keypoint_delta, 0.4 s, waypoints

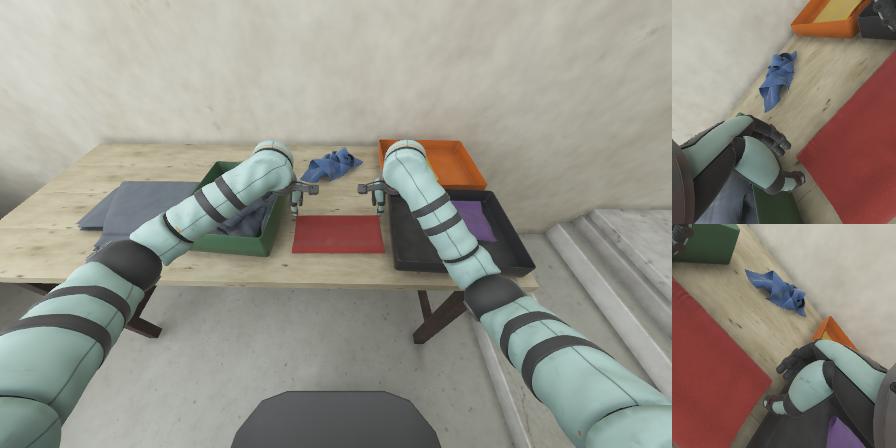R 114 439 429, 0 99 -13, -3 13 99, 33, tips 12 17 104, 18 62 106, 4 62 105. L -106 440 429, 0 99 -13, -3 -13 -99, 33, tips 12 -17 104, 18 -62 105, 3 -62 105. Base. Head 0 40. Camera 1327, 0 76 64, 100 0 0

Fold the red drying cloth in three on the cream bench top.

R503560547489488469502503474t500499500i500500500m500500500 L501557544512487469499502475t500501500i500500500m500500500 B500500500
